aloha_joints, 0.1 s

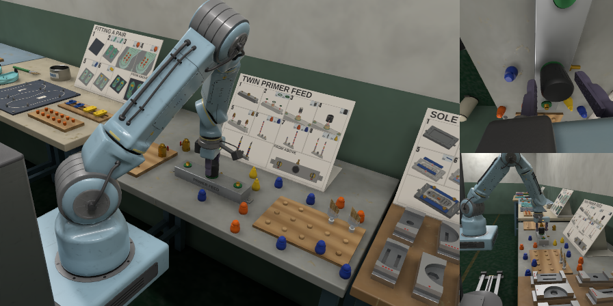R joints 32 39 41 124 -58 40 -70, 476 -8 68, 0 0 -100, 97 24 0, 56. Torso joints 507. Base. Camera -341 -562 662, 76 45 -47, 54 -84 7
[0.565, 0.686, 0.715, 2.160, -1.015, 0.690, -1.218, 0.78, 0.507, 0.000, 0.000, 0.000]

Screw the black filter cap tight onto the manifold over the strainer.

[0.596, 0.699, 0.744, 2.157, -1.046, 0.710, -1.379, 0.78, 0.507, 0.000, 0.000, 0.000]
